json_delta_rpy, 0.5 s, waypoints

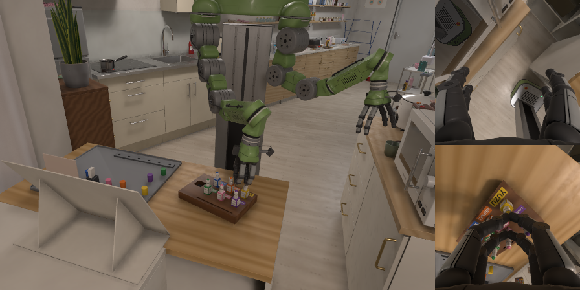R 593 -11 104, 3 -12 -99, 98 21 1, 0, tips 18 -2 146, 18 8 147, -18 5 146, -18 -5 146. L 388 510 254, 15 15 -98, 46 -89 -6, 126, tips 18 74 147, 18 -74 147, -18 -74 147, -18 74 147. Base. Camera 1491 -75 672, -90 -3 -43, -5 100 4

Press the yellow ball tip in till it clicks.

{"right": {"position": {"x": -2.3, "y": -0.9, "z": -17.3}, "rotation": {"roll": -0.8, "pitch": 0.7, "yaw": -0.5}, "thumb": {"thumb_x": 0.1, "thumb_y": 5.4, "thumb_z": -1.7}, "index": {"index_x": 0.0, "index_y": -11.7, "index_z": -4.6}, "middle": {"middle_x": 0.0, "middle_y": -7.6, "middle_z": -2.8}, "ring": {"ring_x": 0.0, "ring_y": 7.6, "ring_z": -2.8}}, "left": {"position": {"x": 2.4, "y": 0.2, "z": -1.0}, "rotation": {"roll": 0.1, "pitch": 0.2, "yaw": 0.0}}, "base": {"forward": -0.1, "left": 0.0, "turn_left": 0.0}}
